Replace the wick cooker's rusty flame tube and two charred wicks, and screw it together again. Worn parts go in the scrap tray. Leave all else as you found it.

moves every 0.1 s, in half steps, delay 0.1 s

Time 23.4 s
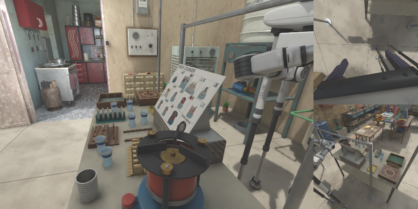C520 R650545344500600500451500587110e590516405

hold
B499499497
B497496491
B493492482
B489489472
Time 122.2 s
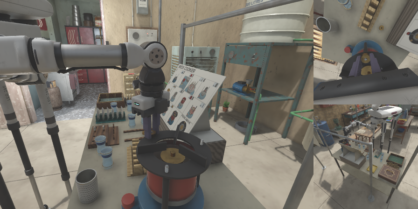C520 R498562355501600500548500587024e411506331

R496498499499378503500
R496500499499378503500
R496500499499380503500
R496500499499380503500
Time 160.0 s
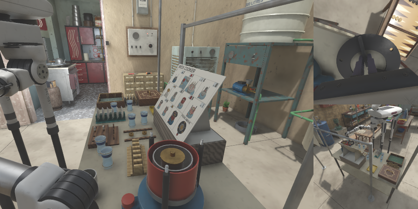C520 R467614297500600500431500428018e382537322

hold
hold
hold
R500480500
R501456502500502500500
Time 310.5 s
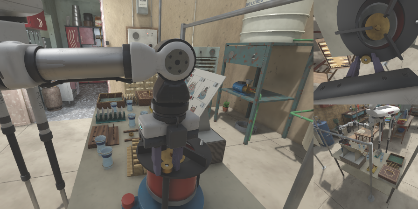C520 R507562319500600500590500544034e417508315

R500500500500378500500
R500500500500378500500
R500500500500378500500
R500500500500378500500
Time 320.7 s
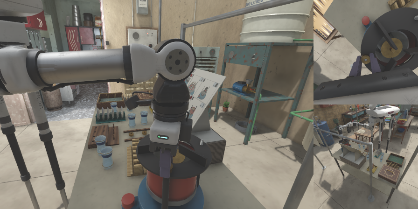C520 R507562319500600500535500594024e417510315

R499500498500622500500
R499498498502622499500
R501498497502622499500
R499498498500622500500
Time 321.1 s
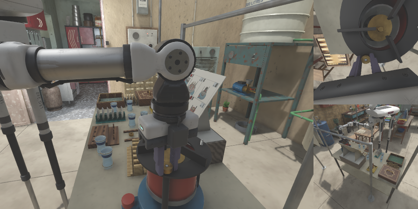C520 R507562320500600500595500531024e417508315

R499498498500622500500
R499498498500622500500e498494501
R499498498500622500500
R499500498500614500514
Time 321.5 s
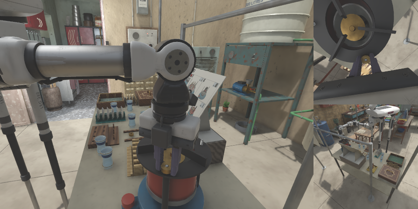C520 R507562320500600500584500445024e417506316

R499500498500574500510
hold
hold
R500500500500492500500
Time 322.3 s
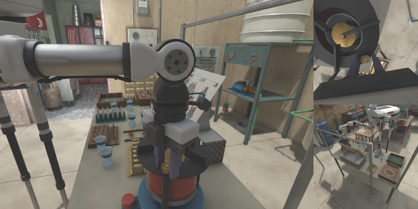C520 R507562319500600500571500430034e417506316

R500500500498378501500
R501500502500378500500
R500500500500378500500
R499500498500378500500
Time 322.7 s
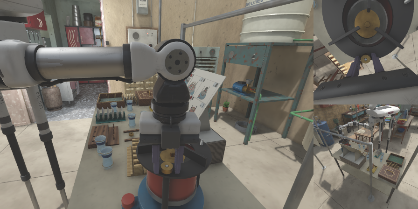C520 R507562319500600500599500512034e417508315

R500500500500378500500
R500500500500378500500
R500500500500378500500
R500500500500378500500
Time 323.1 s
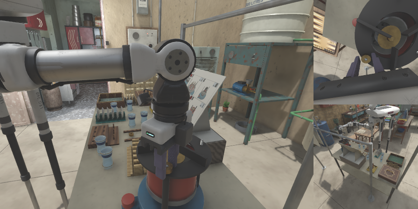C520 R507562319500600500553500585034e417509315

R500500500500378500500
R500500500500378500500
R500500500500378500500
R500500500500378500500
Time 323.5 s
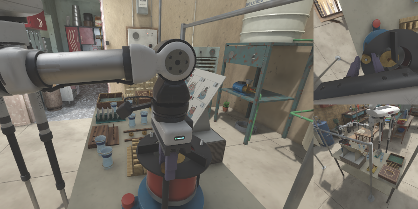C520 R507562319500600500456500590034e417511315

R500500500500378500500
R500500500500378500500
R500500500500378500500
R498500501500378500500
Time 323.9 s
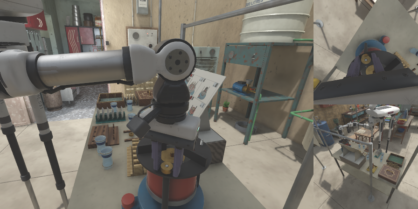C520 R507562319500600500405500533034e417512315

R500500500500378500500
R500500500500378500500
R500500500500378500500
R500500500500386500466
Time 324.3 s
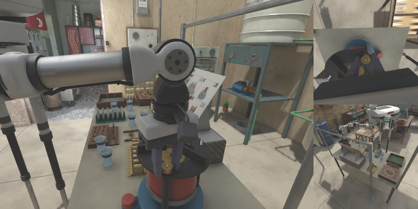C520 R507562319500600500422500437034e417513315

R502500499500428500500
R502502499500472500500
hold
hold
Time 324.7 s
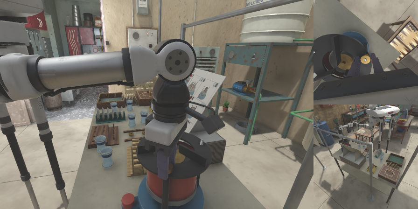C520 R507562320500600500456500410025e417513315

hold
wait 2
R497500499500550500500
R497500499500600500500e499502498
R498500501500622500500
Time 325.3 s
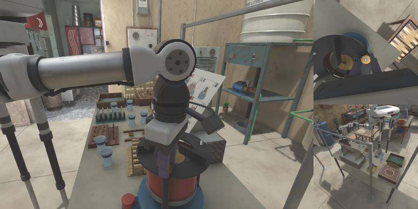C520 R507562320500600500445500417025e417513315

R498500501500624500500
R500500500500624500500
R500500500500624500500
R500500500500622500500
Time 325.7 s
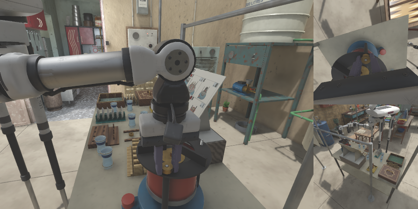C520 R507562319500600500400500502025e417513315

R499500498500622500500
R499500498500622500500
R499500498500622500500
R500500500500622500500
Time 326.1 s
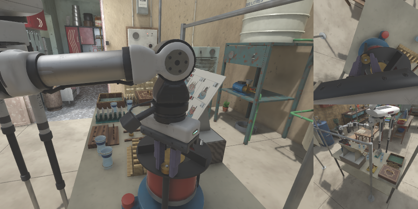C520 R507562319500600500431500572025e417511315

R502500499500624500500e498502501
R502500499500624500500
R499500498499622498500
R499500498499622498500
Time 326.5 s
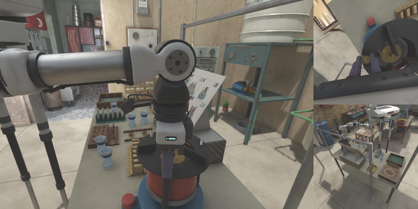C520 R507562319500600500525500597024e417511315

R499498498500622500500
R499500498500622500500
R499500498500622500500
R499500498500622500500
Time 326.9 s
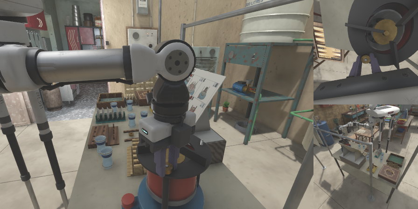C520 R507562319500600500591500542024e417509315

R499500498500622500500
R499500498500622500500
R499500496500624500500
R499500496500624500500
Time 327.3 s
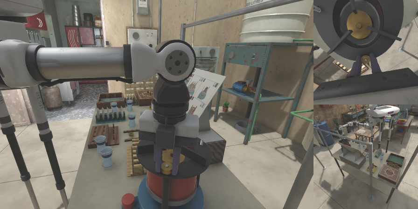C520 R507562320500600500589500455024e417506316

R499500496500614500515
R499500498500572500510
R497500499500528500500
hold
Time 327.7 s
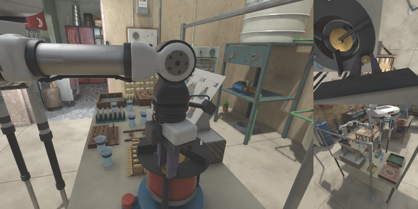C520 R507562319500600500544500410031e417505316

R500500500
hold
R500500500500490500500
R500500500500450500500
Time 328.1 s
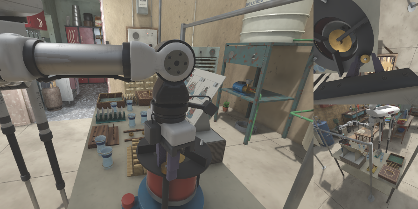C520 R507562319500600500542500409034e417504316

R500500500500406500500
R500500500500382500500e499516496
R500500500500378500500
R500500500500378500500
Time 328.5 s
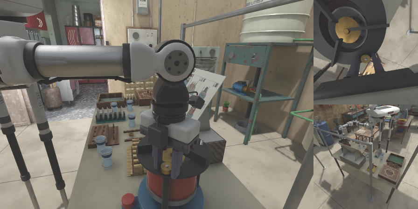C520 R507562319500600500585500447034e417506316

R501500502500378500500
R500500500500378500500
R500500500499378498500
R500500500499378498500
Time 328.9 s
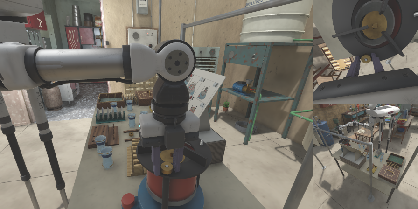C520 R507562319500600500594500533034e417509315

R500500500500378500500
R500500500498378501500
R500500500498378501500
R500500500500378500500
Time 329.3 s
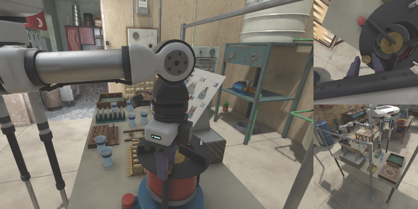C520 R507562319500600500533500595034e417510315

R500500500500378500500
R500500500500378500500
R500500500500378500500
R502500499500378500500
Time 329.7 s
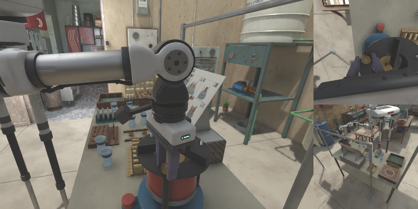C520 R507562319500600500446500584034e417511315

R500500500500378500500
R501502502500378500500
R500502500500378500500
R500500500498378501500
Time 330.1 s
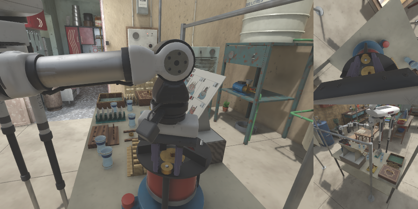C520 R507562319501600500401501511034e417512315

R500498500498378501500
R500498500500378500500
R500500500500386500466
R500500500500428500500
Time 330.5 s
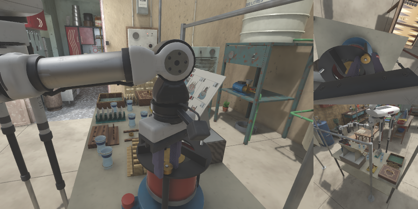C520 R507562320500600500430500429034e417513315

R500500500500472500500
hold
R499500498500508500500
R499500498500550500500e502508499
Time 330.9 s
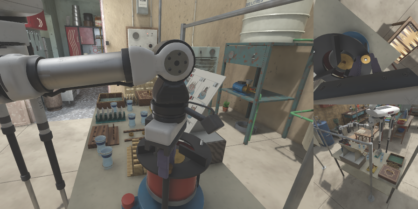C520 R507562320501600500456500410025e417514315

R499500498500594500500
R499500498500616500500
R499500498500620500500
R499500498500620500500
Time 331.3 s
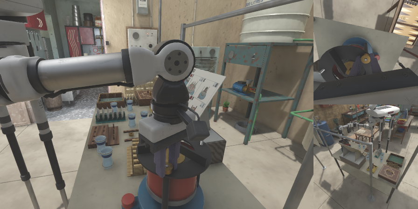C520 R507562320501600500415500447025e417514315

R499500498500620500500
R499500498500620500500
R499500498500620500500
R499500498502622499500
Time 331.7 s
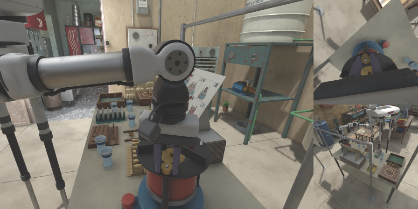C520 R507562320500600500409500541025e417513315

R499502498502622499500
R499502498500620500500
R499502498500620500500
R499502498500620500500
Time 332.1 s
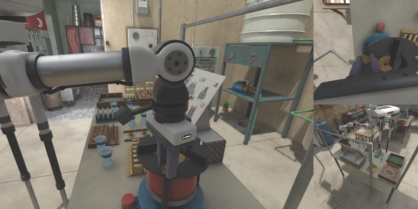C520 R507562319501600500474500597025e417511315

R499502498500620500500
R499502498500620500500
R499502498502620499500
R499502498502620499500
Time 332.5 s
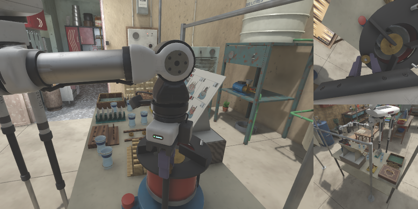C520 R507562319500600499548500587025e417510315

R499502498502612499500
R499502498500572500500
R497500499500530500500
hold
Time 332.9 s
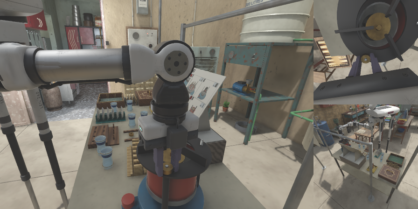C520 R507562319501600500594499534026e417508315

hold
R500500500501546502500e505504502
R498500501501584502500
R498500501500564500500
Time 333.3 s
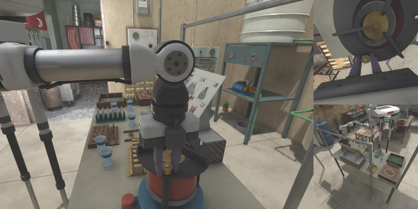C520 R507562319500600500598500519025e417509315

R500500500500526500500
R499500498
hold
R499500498500504500518
